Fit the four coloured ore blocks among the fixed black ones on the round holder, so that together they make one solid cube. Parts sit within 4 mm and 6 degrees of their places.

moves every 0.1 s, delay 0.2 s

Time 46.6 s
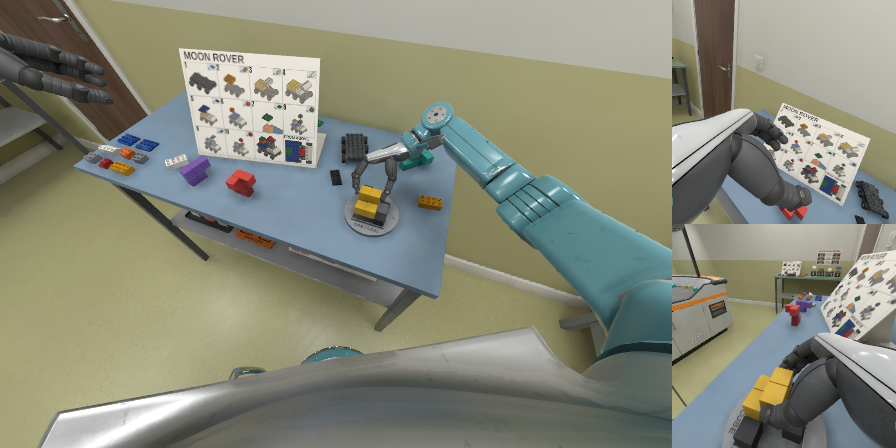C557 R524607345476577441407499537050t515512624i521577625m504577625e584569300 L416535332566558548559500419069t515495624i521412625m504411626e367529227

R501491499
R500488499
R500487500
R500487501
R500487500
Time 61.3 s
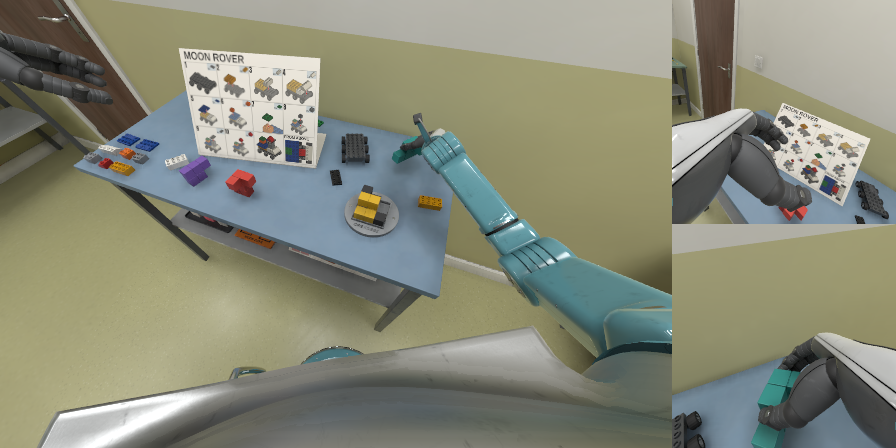C557 R561604393458564564584500555050t515510624i521575625m504576625e588587283 L416535332566558548559500419069t515495624i521412625m504411626e367529227

R490494485500481500500
R491494485500481500500
R491494486500481501500
R491495486500481501500
R490494486500481500500
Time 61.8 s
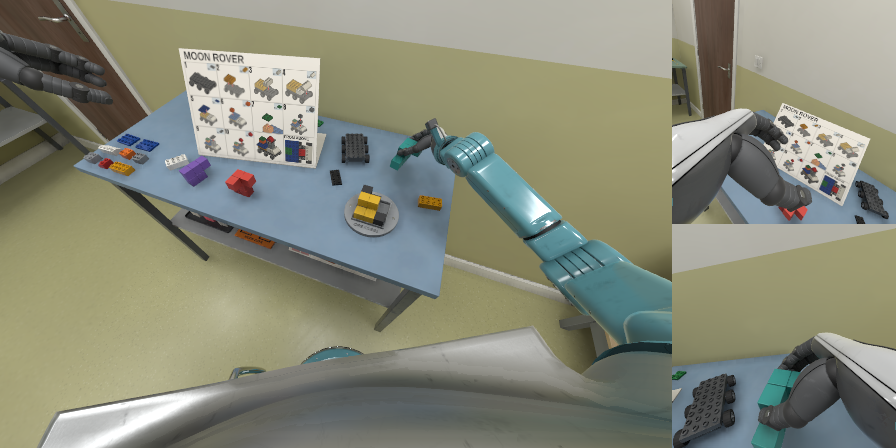C557 R554601384439564546560500580050t515510624i521575625m504576625e602582278 L416535332566558548559500419069t515495624i521412625m504411626e367529227

R490494486500481500500
R490494486500482500500
R491494486500482500500
R491494486499481500500
R491494486499481500500
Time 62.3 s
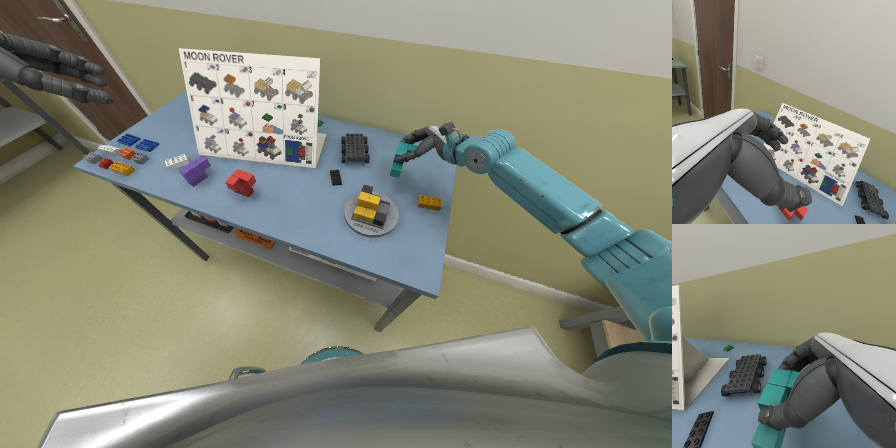C557 R548598375427564522529500596050t515510624i521575625m504576625e612573278 L416535332566558548559500419069t515495624i521412625m504411626e367529227

R490494487500482501500
R489494487500482501500e500493506
R488493486500481500500
R489494486500481500500
R488494486500481500500
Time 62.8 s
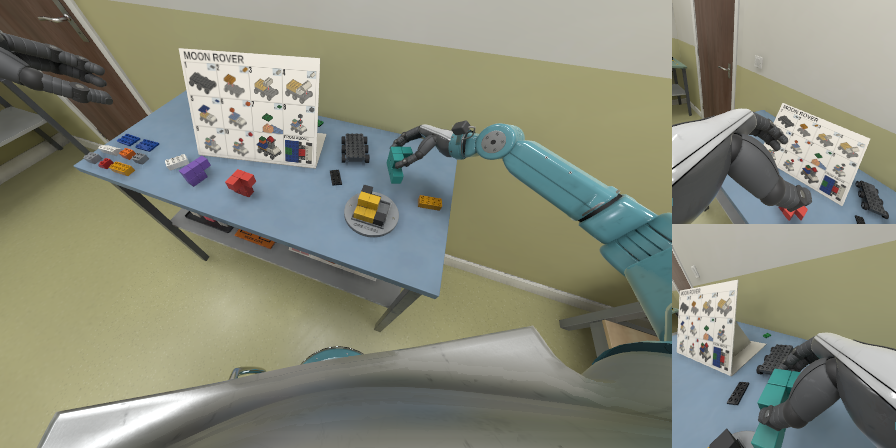C557 R542595367423564496495500600050t515510624i521575625m504576625e614566280 L416535332566558548559500419069t515495624i521412625m504411626e367529227

R488494486500481500500
R488494486500482500500
R488494486500482500500
R488494486500481500500
R488494486500481500500
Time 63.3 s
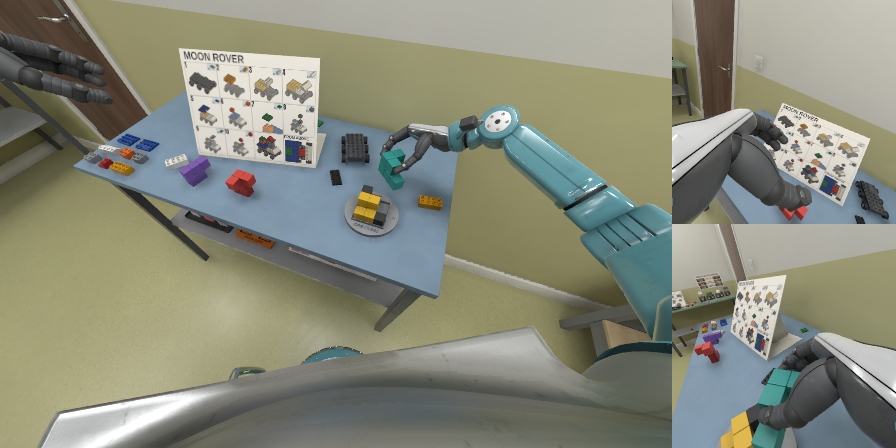C557 R536592358430564470461500592050t515510624i521575625m504576625e610567284 L416535332566558548559500419069t515495624i521412625m504411626e367529227

R487494485500482500500
R487494485500482500500
R487494486499482500500
R487495486499481500500
R487497485500481500500
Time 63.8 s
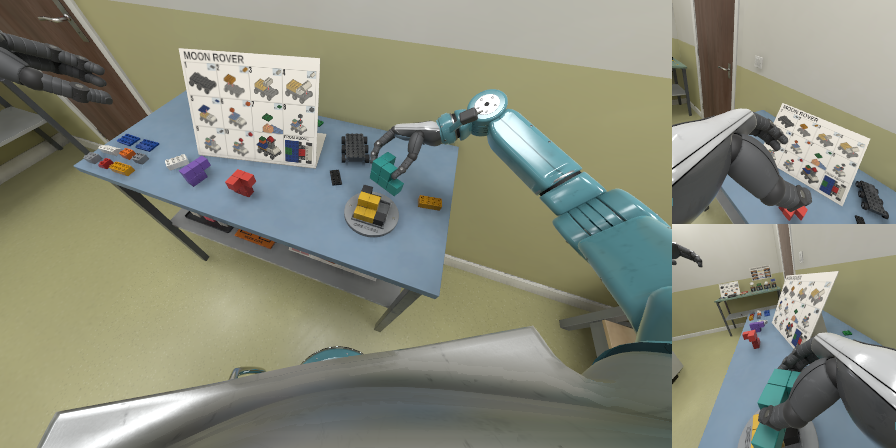C557 R530589349444564448432500573050t515510624i521575625m504576625e602567291 L416535332566558548559500419069t515495624i521412625m504411626e367529227

R487500485500482500500
R487503486500482500500
R488510487500484500500
R490518489500487500500
R494518493500492500500
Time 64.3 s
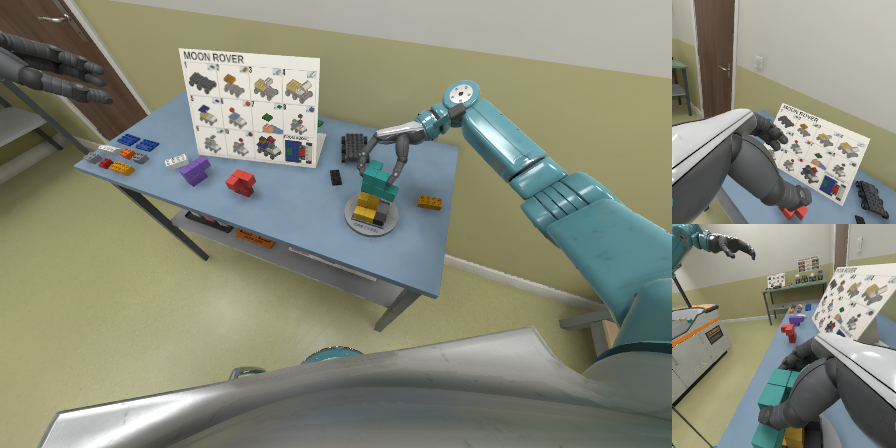C557 R524589341465564432411500546050t515510624i521575625m504576625e592566299 L416535332566558548559500419069t515495624i521412625m504411626e367529227

R498515497500496499500
R500509499
hold
hold
hold
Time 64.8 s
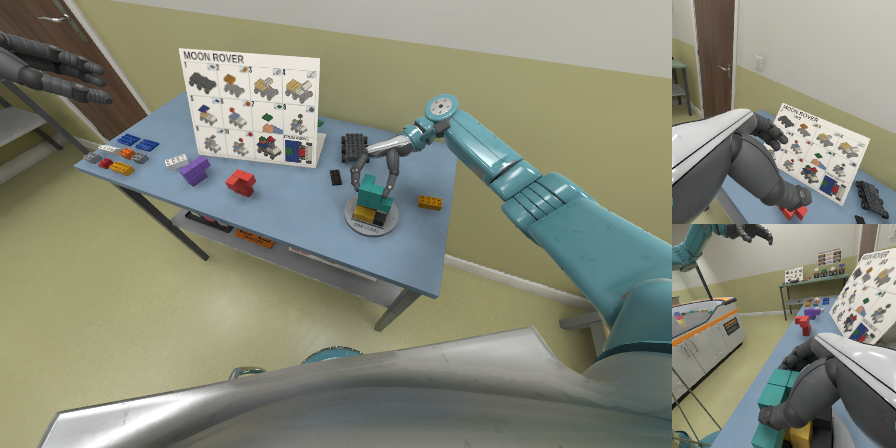C557 R522596338472564428407501536050t515510624i521575625m504576625e585568300 L416535332566558548559500419069t515495624i521412625m504411626e367529227

hold
R499501500501500500500
R498503500502501500500
R497504499502501500500
R498504499502501500500
R499507500
R500510500e499500500
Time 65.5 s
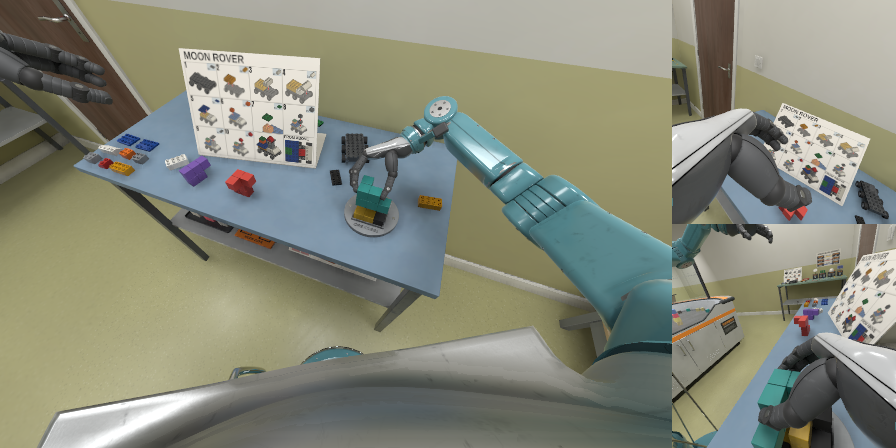C557 R521597338472565430407500537050t515510624i521575625m504576625e586569300 L416535332566558548559500419069t515495624i521412625m504411626e367529227

R500512500t500519498i500488498m500494498e498500500
R500512500e497502500
R500510501e497503501
R500508502
R501506502
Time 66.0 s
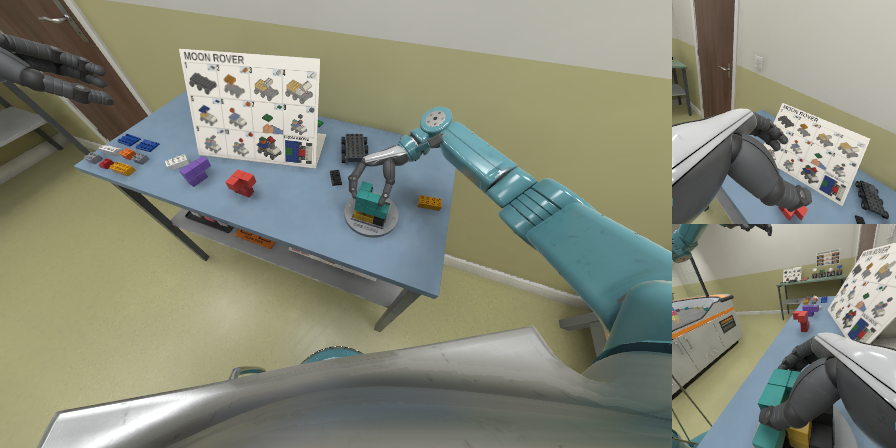C557 R521604338472566431407499537050t514510624i521575626m504576625e585570299 L416536332566558548559500419069t515495624i521412625m504411626e367529227

R501504501
R500503501
R500503500
hold
hold
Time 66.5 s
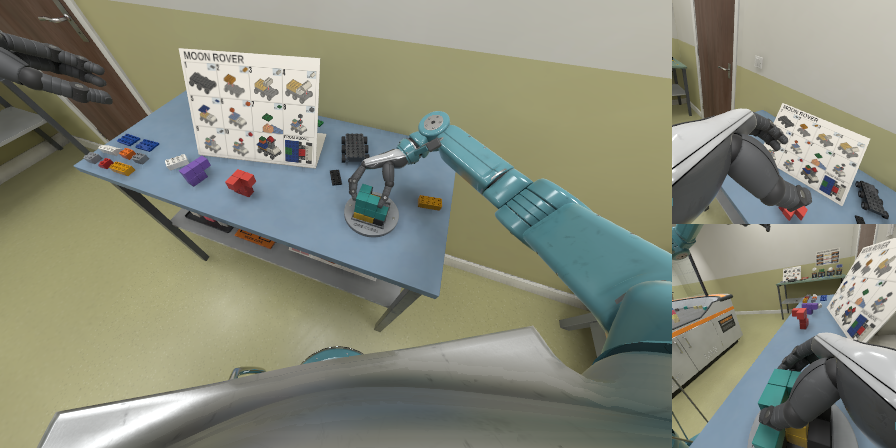C557 R521606339471566431407499538050t514510624i521575626m504576625e584570300 L416535332566558548559500419069t515495624i521412625m504411626e367529227

Rt501514499i500491499m500495499 L501505501500499500500t500502500i500497500m500498499
Rt500505500i500497500m500498500 L503511502500497500500t500508500i500491500m500492499
Rt500499500i500501500m500501500 L506521505499494501500m500492500
Rt500499500i500501500m500501500 L508531507499491501500
Rt500498500i500502500m500502500 L511540508499489501500
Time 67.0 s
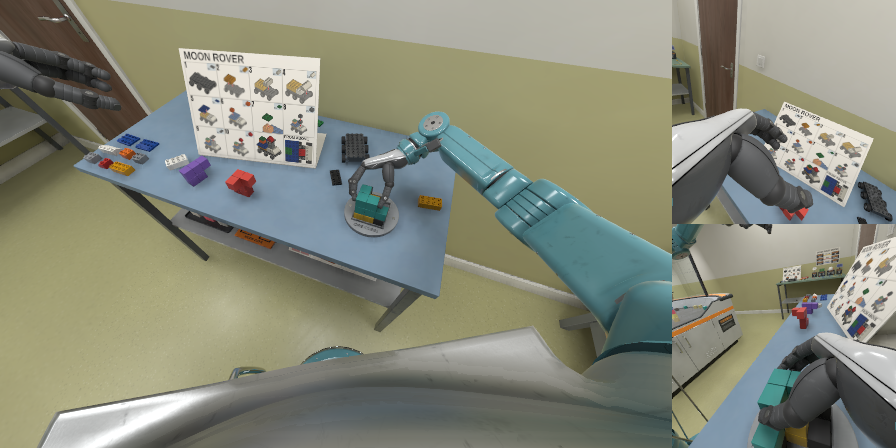C557 R521606339472566431407500538051t515510625i521576626m504576626e584570300 L417539333564558550561500421078t515500624i521406626m504407625e367530227

Rt500498500i500502500m500502500 L513545509499488502500
Rt500495500i500507500m500507500 L513548510499487502500
R500499501t500494500i500511500m500510500 L513548511499486501500
R501494502t500497500 L514548511499486501500e512517536
R502487504t500501500 L514548511498487501500
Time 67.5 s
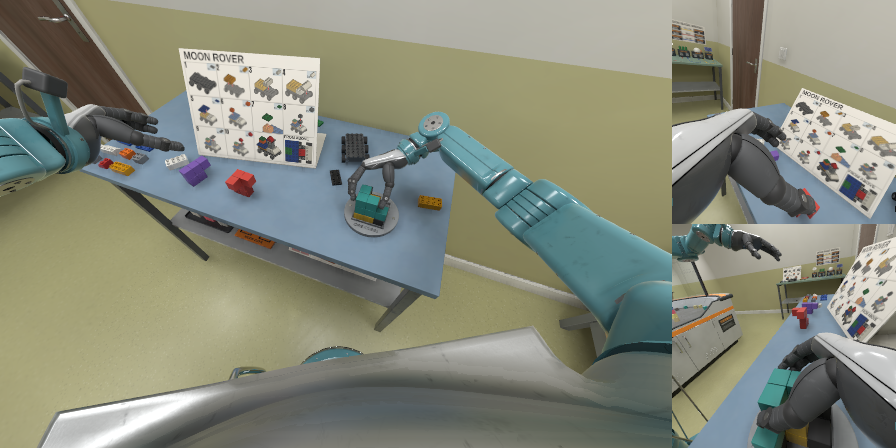C557 R521606339472566431407500538061t515505625i521581626m504582626e584570299 L423562338551561561577500436085t515503624i521403625m504403626e369535237

R504476508 L513548512498487501500
R507465511500502500500 L513547513499488501500
R518459510500508500500 L512541514499491501500
R529459507499514501500 L511532514499494501500e519517522
R534461504499518501500 L508521511
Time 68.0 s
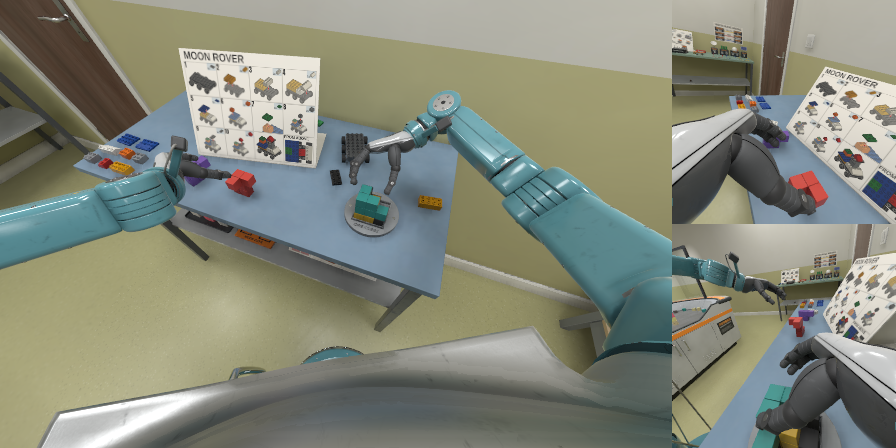C557 R524594342470566432408499540069t515505625i521588626m504588626e585566301 L429588345535564569589500455085t515503624i521403625m504403626e378548255

R534465503499519501500 L505513508500499500500
R533468501498519501500
R532469501498519501500e538486476 L500501502
R529469501499519501500
R524471500499519501500
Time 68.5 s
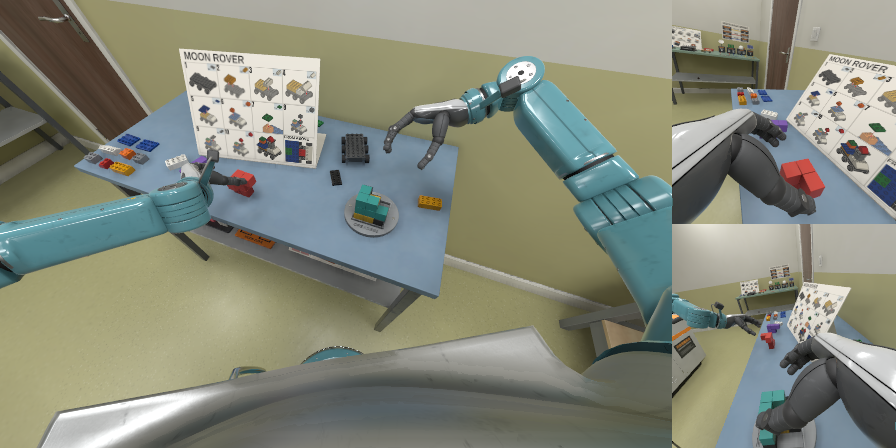C557 R541575345448565445427500568068t515505625i521588626m504588626e606561292 L432597350532564570591500459085t515503624i521403625m504403626e384554263

R519472500499519501500
R516473499499519501500
R513474499500519501500
R511475499500519501500
R508475499500519501500
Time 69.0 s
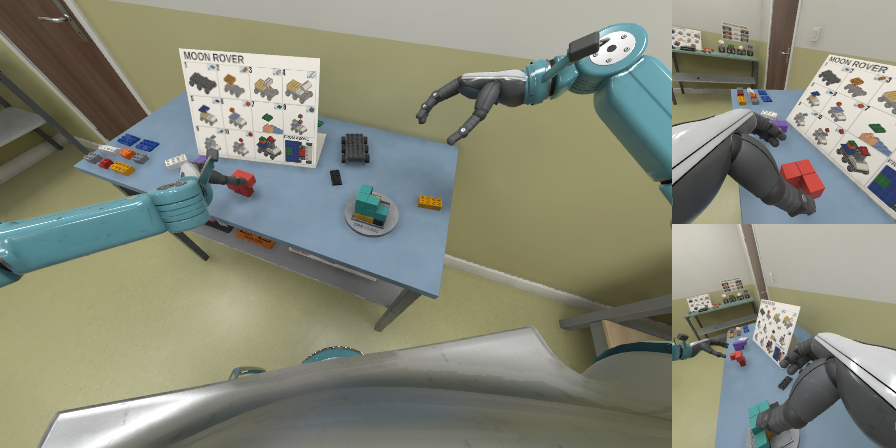C557 R552559346431564466456500590068t515505625i521588626m504588626e622552279 L432596350532564570591500459085t515503624i521403625m504403626e384554263

R506476498499519501500
R504476498499518501500
R502476498500519501500
R500477498500519502500
R499478498500519502500
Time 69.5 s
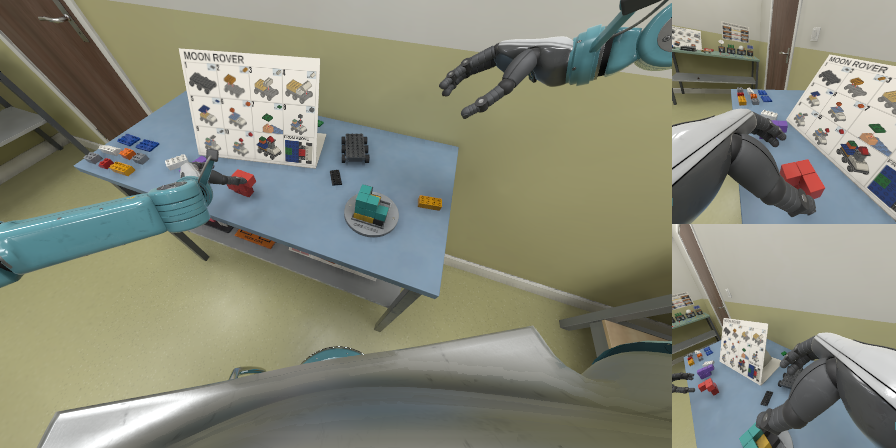C557 R555545346422563492490500600068t515505625i521588626m504588626e630542268 L432596350532564570591500459085t515503624i521403625m504403626e384554263

R498480498500517501500
R498482498500514501500
R498487499500511501500
R499492500500507501500
hold
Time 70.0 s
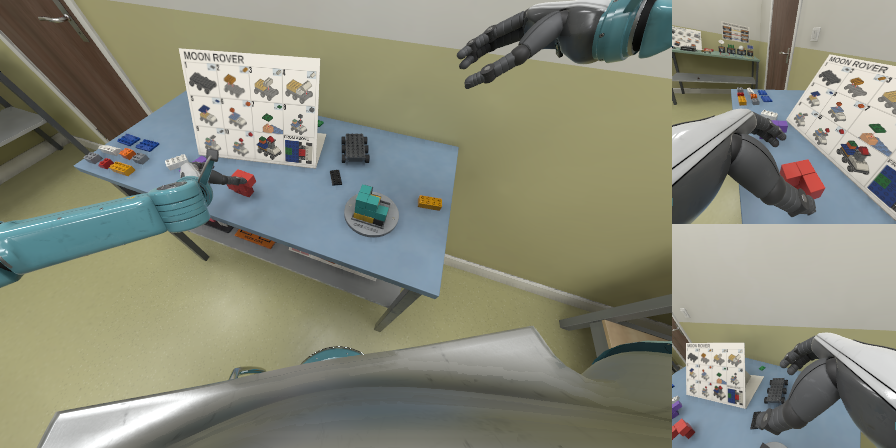C557 R554534346423561517521499598068t515505625i521588626m504588626e632536264 L432596350532564570591500459085t515503624i521403625m504403626e384554263

hold
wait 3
R500501500
hold
hold
hold
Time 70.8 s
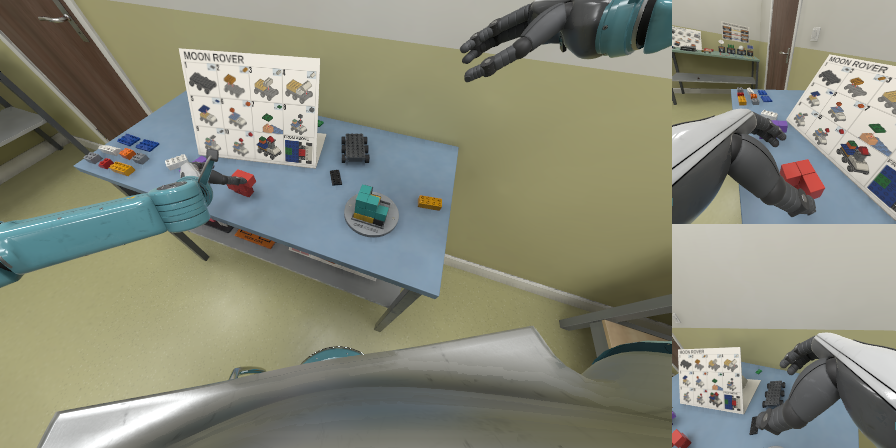C557 R554533346423560520525499597068t515505625i521588626m504588626e632536265 L432596350532564570591500459085t515503624i521403625m504403626e384554263

L501504503t500494500i500505500m500504500
L503508506
L506513511i500505500m500504500
L507517515t500495500i500505500m500505500e513516507
L507519515t500495500i500505500m500505500e514518507
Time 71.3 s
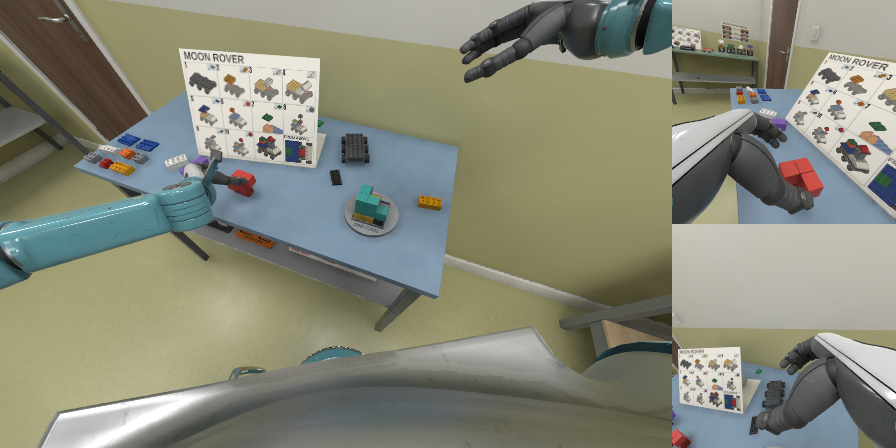C557 R554533346423560520525499597068t515505625i521588626m504588626e632536265 L433599352531564570591500459076t515498624i521407625m504406626e385555264

L506518514t500495500i500505500m500505500e514517506
L506514512t500495500i500505500m500505500e512515504
L504510509t500495500i500505500m500505500e510512503
L503507505t500495500i500505500m500505500
L501504503t500496500i500505500m500505500
